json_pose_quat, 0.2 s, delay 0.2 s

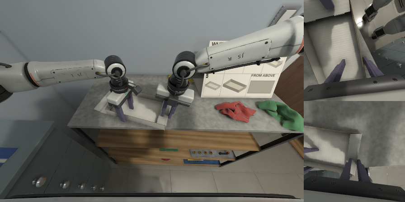R 425 -69 942, 4 9 -100, -28 -95 -10, 21. L 455 126 910, -2 1 -100, -93 36 2, 73. Base. Head 0 49. Camera 145 0 1353, 66 0 -75, 0 -100 0
{"right": {"position": [0.425, -0.069, 0.942], "rotation": [0.048, -0.988, 0.144, -0.012], "gripper": 0.021}, "left": {"position": [0.455, 0.126, 0.910], "rotation": [0.003, 0.564, -0.826, -0.011], "gripper": 0.073}, "base": [0.000, 0.000, 0.000], "head": [0.000, 0.848]}

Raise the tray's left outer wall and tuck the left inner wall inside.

{"right": {"position": [0.424, -0.074, 0.938], "rotation": [0.070, -0.987, 0.144, -0.011], "gripper": 0.037}, "left": {"position": [0.453, 0.127, 0.902], "rotation": [0.013, 0.561, -0.827, -0.021]}, "head": [0.003, 0.847]}
